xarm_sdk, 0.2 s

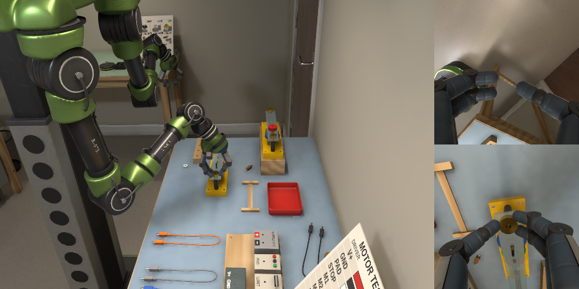R 376 66 98, -1 1 -100, -100 5 1, 17, tips 0 -17 145, 12 16 147, -12 18 147. L 100 759 142, 0 0 -100, 85 53 0, 22, tips 0 20 130, 12 -19 130, -12 -19 131. Base. Camera 499 -1005 851, -9 85 -51, 100 7 -5
right.set_servo_cartesian([375.8, 65.6, 98.3, 179.6, 0.3, -92.8])
right.set_gripper_position(113)
right.move_thumb(0.0, -17.0, 144.8)
right.move_index(11.5, 16.3, 146.7)
right.move_middle(-11.5, 17.6, 146.7)
left.set_servo_cartesian([100.1, 758.9, 141.8, -179.9, 0.2, 121.9])
left.set_gripper_position(148)
left.move_thumb(0.0, 20.2, 129.6)
left.move_index(11.5, -18.6, 130.2)
left.move_middle(-11.5, -19.0, 130.6)
base.move(0.0, 0.0, 0.0)

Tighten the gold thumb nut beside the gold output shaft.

right.set_servo_cartesian([376.1, 65.4, 98.9, 179.6, 0.2, -103.2])
right.set_gripper_position(13)
right.move_thumb(0.0, -9.5, 142.1)
right.move_index(11.5, 9.0, 144.2)
right.move_middle(-11.5, 10.7, 144.6)
left.set_servo_cartesian([100.2, 759.0, 141.7, -179.9, 0.2, 121.9])
left.set_gripper_position(150)
left.move_thumb(0.0, 20.3, 129.5)
left.move_index(11.5, -18.7, 130.2)
left.move_middle(-11.5, -19.1, 130.5)
